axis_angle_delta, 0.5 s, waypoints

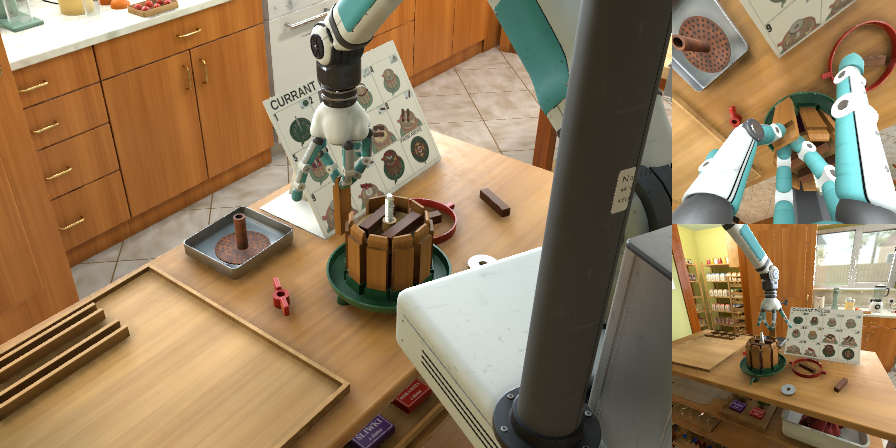R 650 66 195, 0 0 -100, -88 -48 0, 5, tips 0 -10 146, 95 -31 143, 6 8 146, -6 8 146, -89 -29 145. Base. Camera -372 504 847, 77 -32 -56, -40 -92 -3

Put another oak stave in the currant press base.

position: -3.6 -1.0 -0.4; rotation: 0.23 0.97 -0.11 0.4; gripper: 0.0; thumb: 0.0 1.5 -0.9; index: 0.5 -0.2 -0.4; middle: -0.8 -1.1 -0.8; ring: 0.8 -1.1 -0.8; little: 0.0 0.0 0.0
